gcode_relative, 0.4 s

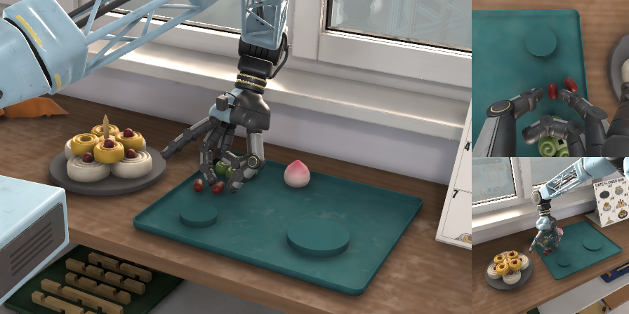R 729 -114 34, -44 11 -89, 23 97 0, 26, tips 0 -25 175, 30 125 156, 0 24 178, -30 -25 119. Camera -548 -597 716, 85 31 -42, 35 -94 2

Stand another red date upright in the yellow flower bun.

G91 G1 X-0.1 Y0.2 Z-3.1 A0.0 B0.0 C0.0 S26.6
